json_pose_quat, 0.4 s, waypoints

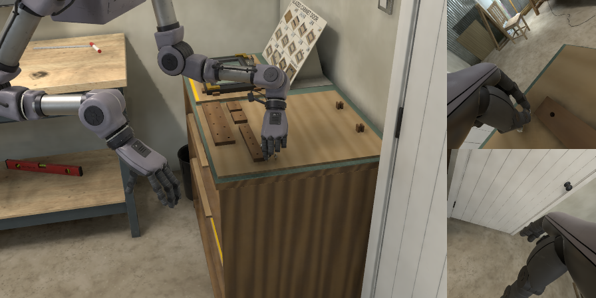R 257 -318 173, -1 -10 -100, 100 5 -2, 96, tips 15 -12 123, 26 105 124, 5 106 125, -16 106 122, -40 102 103. L 411 136 38, 0 0 -100, -17 99 0, 0, tips 14 -39 124, 21 -55 125, 5 -43 71, -11 -40 63, -27 -38 58. Base. Camera 752 -1152 843, -31 81 -51, 94 33 -4
{"right": {"position": [0.257, -0.318, 0.173], "rotation": [0.030, 0.689, 0.723, -0.039], "gripper": 0.096, "thumb": [0.015, -0.012, 0.123], "index": [0.026, 0.105, 0.124], "middle": [0.005, 0.106, 0.125], "ring": [-0.016, 0.106, 0.122], "little": [-0.040, 0.102, 0.103]}, "left": {"position": [0.411, 0.136, 0.038], "rotation": [0.000, -0.084, 0.996, 0.002], "gripper": 0.000, "thumb": [0.014, -0.039, 0.124], "index": [0.021, -0.055, 0.125], "middle": [0.005, -0.043, 0.071], "ring": [-0.011, -0.040, 0.063], "little": [-0.027, -0.038, 0.058]}, "base": [0.000, 0.000, 0.000]}

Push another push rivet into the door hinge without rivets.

{"left": {"position": [0.412, 0.136, 0.090], "thumb": [0.016, -0.045, 0.122], "index": [0.020, -0.049, 0.124], "middle": [0.005, -0.044, 0.069], "ring": [-0.011, -0.041, 0.060], "little": [-0.027, -0.039, 0.055]}, "base": [0.000, 0.000, -0.001]}
